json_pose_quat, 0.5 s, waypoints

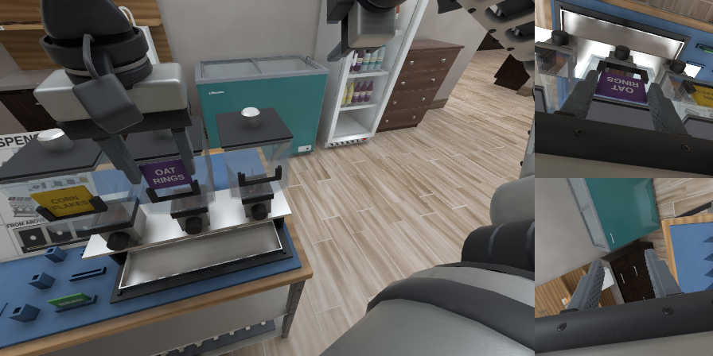R 414 -356 460, 77 -35 -53, -49 21 -85, 50. L 363 -28 342, 10 -2 -99, 26 96 0, 59. Base. Head -31 43. Camera 112 -42 517, 63 -38 -68, -51 -86 0
{"right": {"position": [0.414, -0.356, 0.460], "rotation": [0.258, -0.477, 0.734, -0.409], "gripper": 0.050}, "left": {"position": [0.363, -0.028, 0.342], "rotation": [0.051, 0.133, 0.990, -0.004], "gripper": 0.059}, "base": [0.000, 0.000, 0.000], "head": [-0.534, 0.742]}

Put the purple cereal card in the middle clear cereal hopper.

{"left": {"position": [0.363, -0.027, 0.335], "gripper": 0.049}, "head": [-0.532, 0.742]}
